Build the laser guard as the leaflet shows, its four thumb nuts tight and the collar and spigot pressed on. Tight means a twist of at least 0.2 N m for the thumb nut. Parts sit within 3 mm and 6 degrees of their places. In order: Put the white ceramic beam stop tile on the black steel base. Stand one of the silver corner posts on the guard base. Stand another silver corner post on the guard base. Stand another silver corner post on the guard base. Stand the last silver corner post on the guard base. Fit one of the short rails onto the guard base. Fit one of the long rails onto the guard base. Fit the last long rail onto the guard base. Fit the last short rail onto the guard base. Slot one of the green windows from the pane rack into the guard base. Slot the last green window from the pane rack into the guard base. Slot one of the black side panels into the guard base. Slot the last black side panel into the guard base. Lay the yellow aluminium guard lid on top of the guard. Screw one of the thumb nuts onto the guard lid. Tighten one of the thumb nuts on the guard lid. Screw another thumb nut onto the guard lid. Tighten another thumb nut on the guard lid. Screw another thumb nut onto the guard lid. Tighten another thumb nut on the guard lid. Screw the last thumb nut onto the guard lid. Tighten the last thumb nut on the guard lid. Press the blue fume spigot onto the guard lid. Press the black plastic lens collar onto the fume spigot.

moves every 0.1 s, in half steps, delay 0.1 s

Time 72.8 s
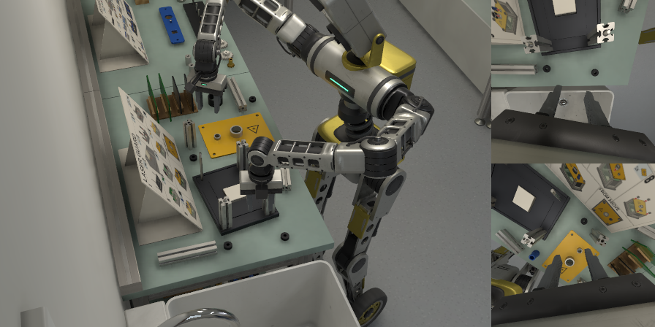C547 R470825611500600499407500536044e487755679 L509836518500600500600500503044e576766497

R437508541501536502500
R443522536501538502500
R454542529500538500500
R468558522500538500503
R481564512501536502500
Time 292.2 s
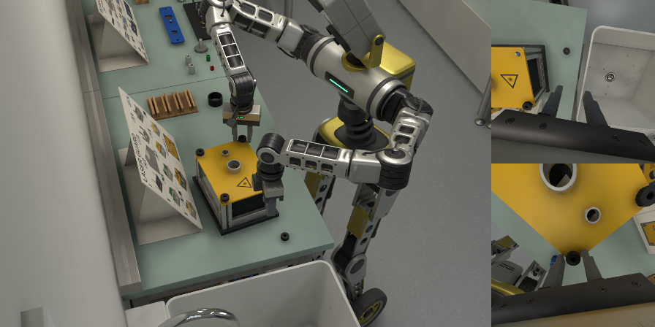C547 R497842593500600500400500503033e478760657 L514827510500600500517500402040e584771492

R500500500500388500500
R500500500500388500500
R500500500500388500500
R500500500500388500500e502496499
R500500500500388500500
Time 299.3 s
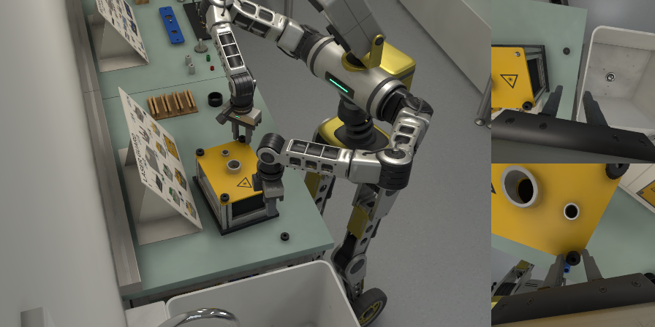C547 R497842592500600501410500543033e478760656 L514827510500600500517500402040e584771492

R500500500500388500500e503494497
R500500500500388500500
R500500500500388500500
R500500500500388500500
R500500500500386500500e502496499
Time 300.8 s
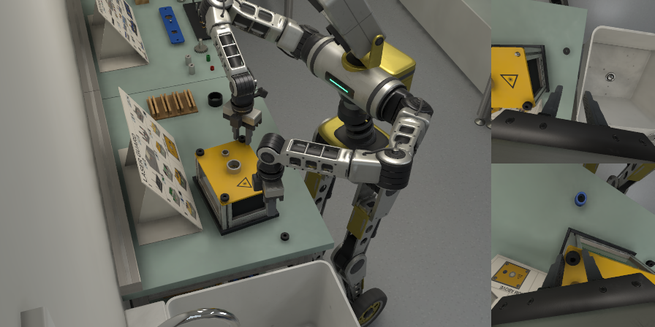C547 R497842592499600500589500454033e478761657 L514827510500600500517500402040e584771492

R500500500500426500500
R500500500500470500500
R500500500500494500500
R500500500500500500467
hold
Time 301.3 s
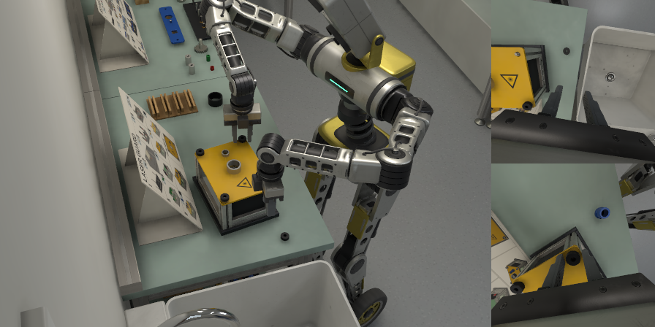C547 R497842592500600499600500507033e478761657 L514827510500600500517500402040e584771492

hold
hold
hold
hold
R500500500500502500500
R500500500500536500500
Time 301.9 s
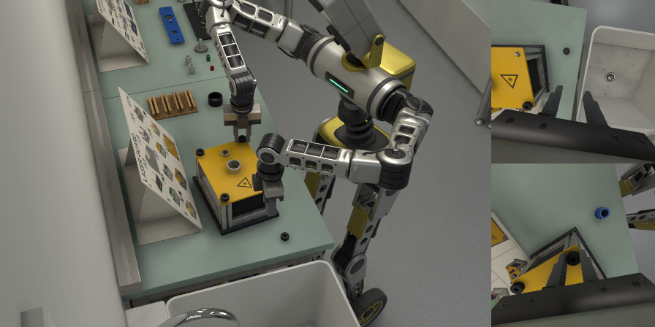C547 R497842593500600499600500506024e478761657 L514827510500600500517500402040e584771492

R500500500500580500500
R500500500500606500500e506488493
R500500500500612500500
R500500500500612500500
R500500500500612500500e506486493
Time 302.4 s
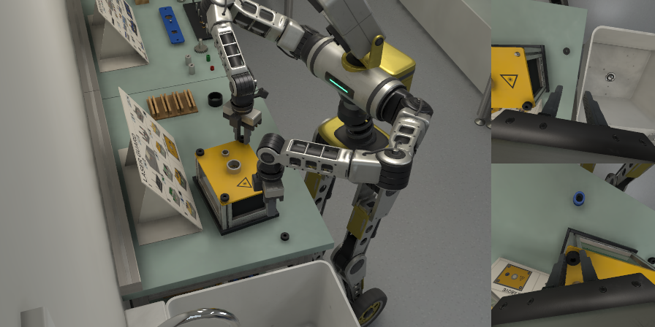C547 R497843593499600500574500433024e479758656 L514827510500600500517500402040e584771492

R500500500500614500500
R500500500500614500500
R500500500500612500500e508484493
R500500500500612500500
R500500500500612500500e505492496
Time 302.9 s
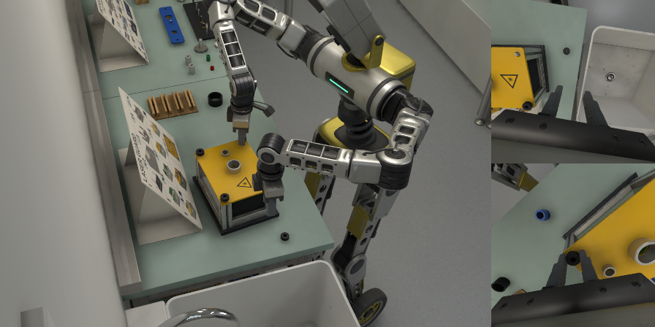C547 R497843593500600500480500402024e481754654 L514827510500600500517500402040e584771492

R500500500500612500500e498504501
R500500500500614500500
R502500499500612500500e501496497
R502500499500612500500e497506503
R500500500500612500500
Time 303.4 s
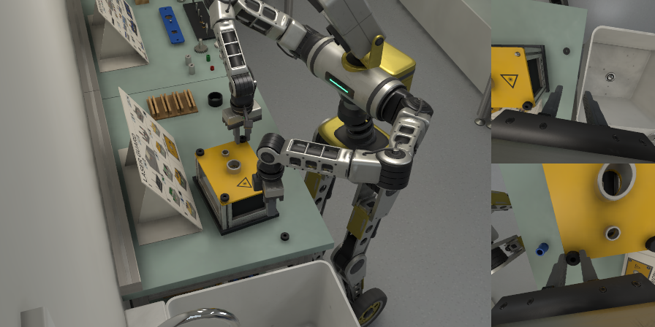C547 R497843593500600501406500467024e482752653 L514826510500600500517500402040e584771492

R502500499500612500500e499502503
R500500500500614500500e497506503
R500500500500614500500
R502500499500612500500e500500500
R500500500500612500500e497506503
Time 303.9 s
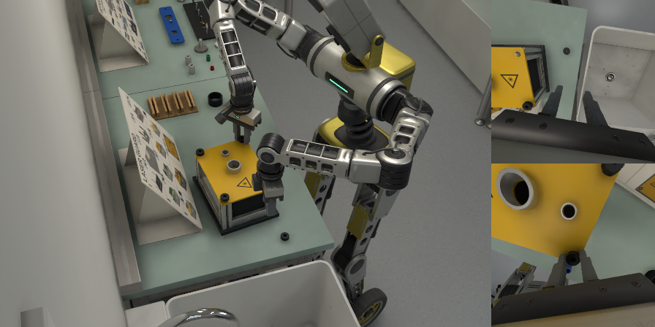C547 R497843593501600500424500565024e482752654 L514826510500600500517500402040e584771492

R500500500500612500500e502498499
R499500498500612500500e499502503
R499500498500614500500e498502501
R500500500500614500500e499500498
R500500500500612500500e498504501
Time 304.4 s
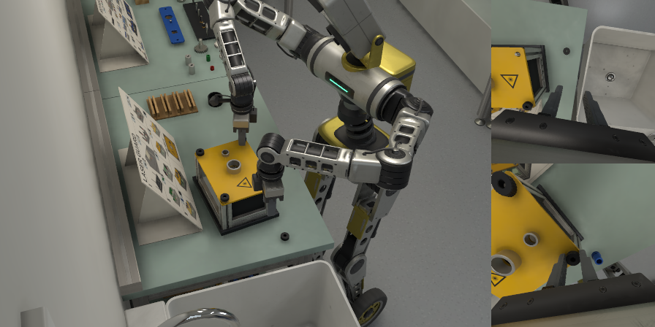C547 R497843593501600500517500599024e482753654 L514826510500600500517500402040e584771492

R500500500500612500500
R500500500500610500500e508488493
R500500500500576500500
R500500500500532500500
hold
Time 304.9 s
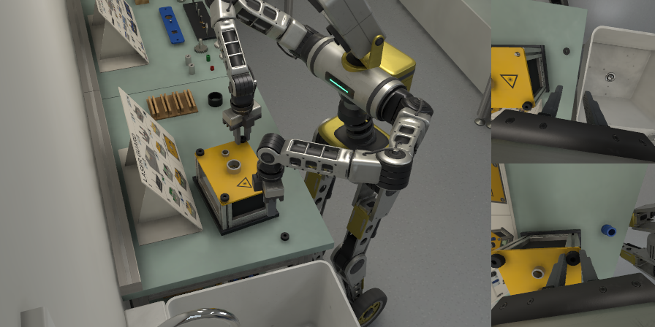C547 R497843593500600499585500553024e483751653 L514827510500600500517500402040e584771492

hold
R500500500500500500510
R500500500500500500509
hold
hold
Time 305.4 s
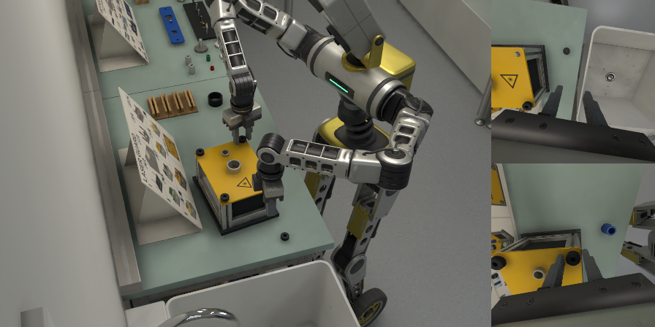C547 R497843593500600499586500552033e483751653 L514827510500600500517500402040e584771492

R500500500500482500500
R500500500500440500500
R500500500500404500500e488520509
R500500500500390500500
R500500500500388500500e490522508
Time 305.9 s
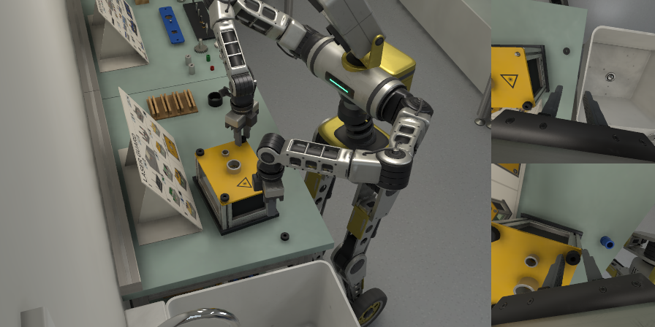C547 R497843593500600500551500586033e482753654 L514826510500600500517500402040e584771492

R500500500500388500500
R500500500500388500500
R500500500500388500500e491518506
R500500500500386500500
R500500500500386500500
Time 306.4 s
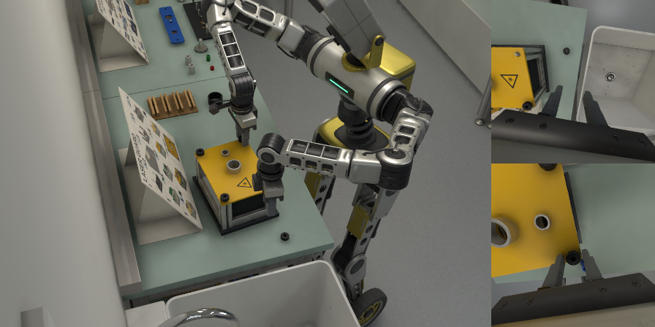C547 R497843592501600500452500588033e479758656 L514826510500600500517500402040e584771492

R500500500500388500500e493516505
R500500500500388500500
R500500500500388500500
R499500498498388501500e502496499
R500500500500388500500
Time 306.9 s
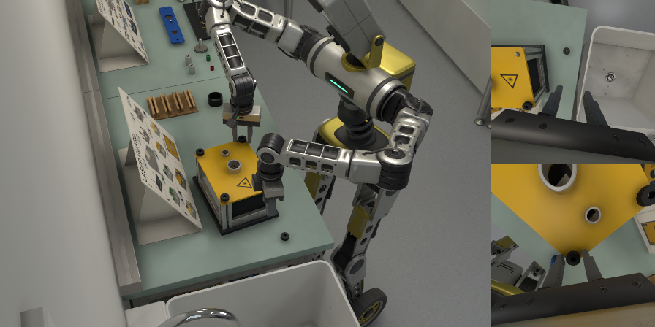C547 R497843592500600501400500503033e478761657 L514827510500600500517500402040e584771492

R500500500500388500500
R500500500500388500500
R500500500500386500500
R500500500500386500500e503492497
R500500500500388500500
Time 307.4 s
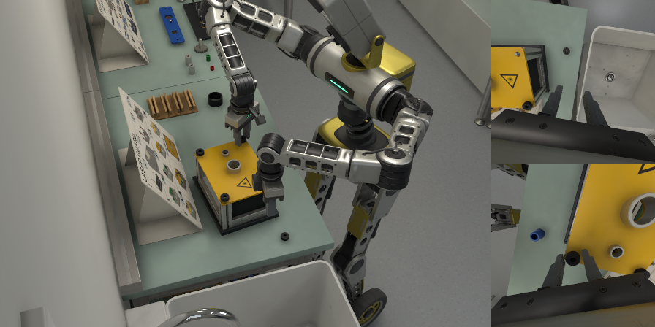C547 R497843592500600500447500415033e478761657 L514826510500600500517500402040e584771492

R500500500500388500500
R500500500502388499500
R500500500502388499500e501496497
R500500500500388500500
R500500500500388500500
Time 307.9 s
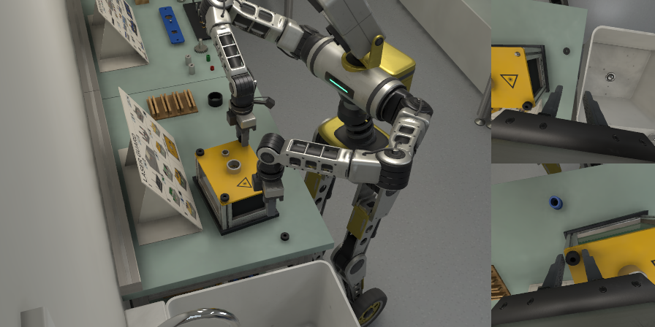C547 R497843592500600500545501411033e478760656 L514827510500600500517500402040e584771492

R500500500500388500500
R500500500500386500500e502496499
R500500500500386500500
R500500500500404500500
R500500500500448500500
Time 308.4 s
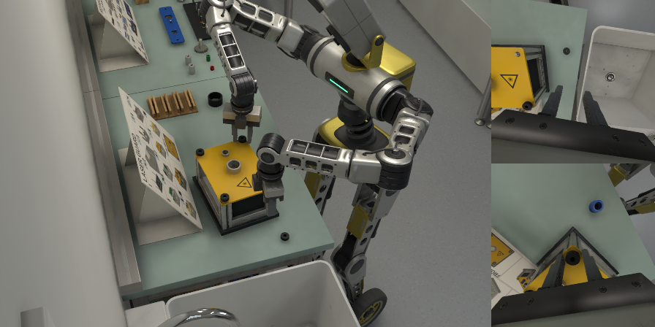C547 R497843592500600500600500493033e478760657 L514827510500600500517500402040e584771492

R500500500500484500500
hold
R500500500500500500467
hold
hold
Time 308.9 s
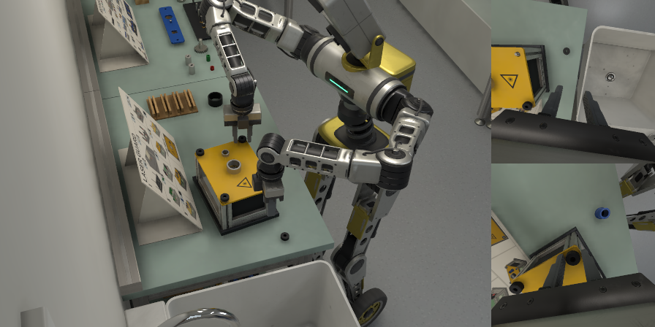C547 R497843592500600500600500507025e478761657 L514827510500600500517500402040e584771492

hold
R500500500500518500500
R500500500500560500500
R500500500500596500500e504490494
R500500500500610500500
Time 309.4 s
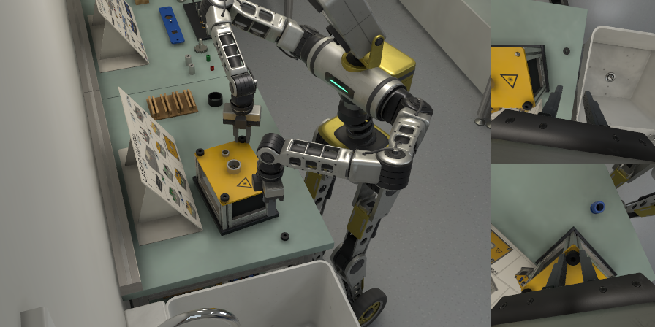C547 R497843592500600500598500479024e478760657 L514827510500600500517500402040e584771492

R500500500500612500500
R500500500500612500500e506486493
R500500500500612500500
R500500500500614500500
R502500499500614500500e508484493
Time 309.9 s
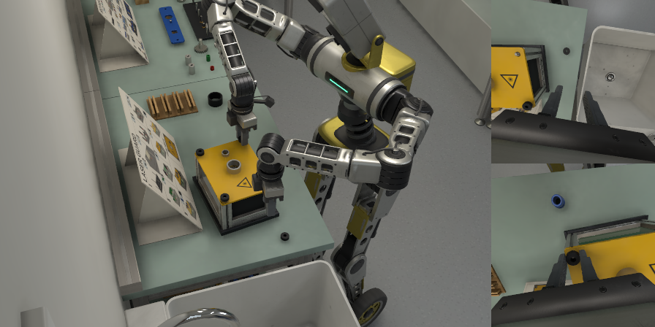C547 R497843593499600500532500405024e480756655 L514827510500600500517500402040e584771492

R502500499500612500500
R502500499500612500500
R502500499500612500500e500500500
R502500499500612500500e495508504
R502500499500612500500
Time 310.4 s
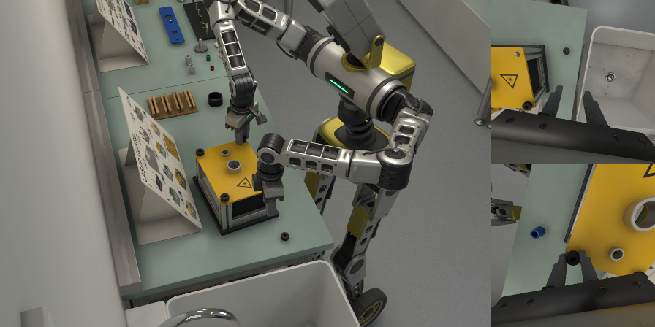C547 R497843593500600501434501424024e482753653 L514827510500600500517500402040e584771492

R502500499500612500500e498502501
R501500497500614500500e497506503
R501500497498614501500
R501500497498612501500e499500503
R501500497500612500500e497504503
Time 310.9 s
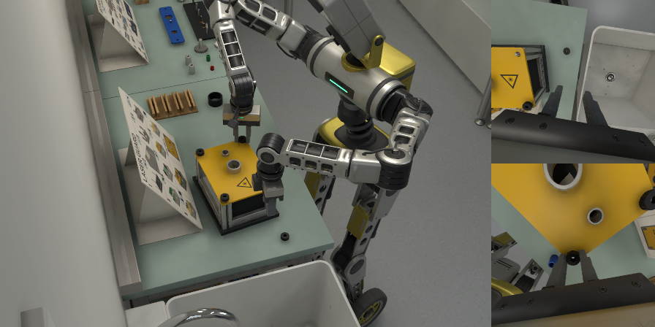C547 R497843593501600501402500518024e482752653 L514827510500600500517500402040e584771492

R499500498500612500500e500498500
R499500498500612500500e497504503
R499500498500612500500
R499500498500612500500e503494497
R499500498500614500500e497506503
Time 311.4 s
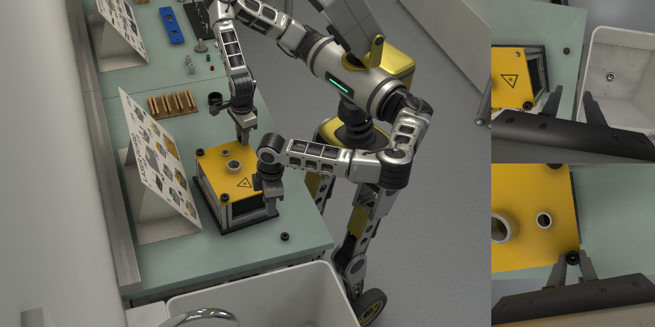C547 R497843593501600500465501594024e482753654 L514826510500600500517500402040e584771492

R499500498500614500500
R499500498500612500500e503494497
R499500498500612500500e498506501
R500500500500612500500e498504501
R500500500500596500500
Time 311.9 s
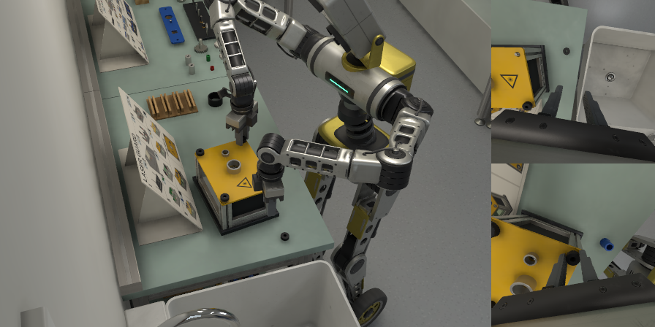C547 R497843592500600499563501578024e482752654 L514827510500600500517500402040e584771492

R500500500500554500500
hold
hold
R500500500500500500510
R500500500500500500509
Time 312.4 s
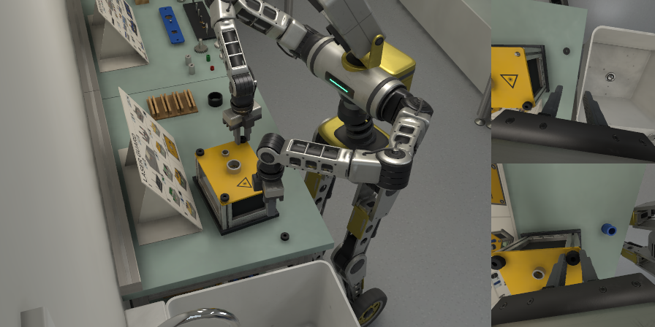C547 R497843592500600499585501552024e483751653 L514827510500600500517500402040e584771492

R500500500500496500500
R500500500500464500500
R500500500500424500500e492518507
R500500500500402500500
R500500500500396500500
